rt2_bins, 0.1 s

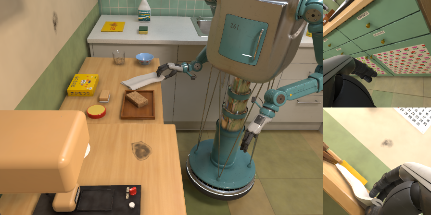R 190 -414 815, 59 -45 -68, 54 -41 74, 16, tips 16 37 124, 24 67 125, 6 69 124. L 290 220 773, 0 0 -100, -100 0 0, 96, tips 15 12 123, 21 -106 124, 4 -106 125. Camera 1169 469 1519, -61 -54 -58, -68 73 3

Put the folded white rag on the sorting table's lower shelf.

0 127 128 130 128 128 128 228 128 128 128 128 128 128 128 128 128 128 128 128 128 128 128 0 128 128 128 128 128 128 128 128 128
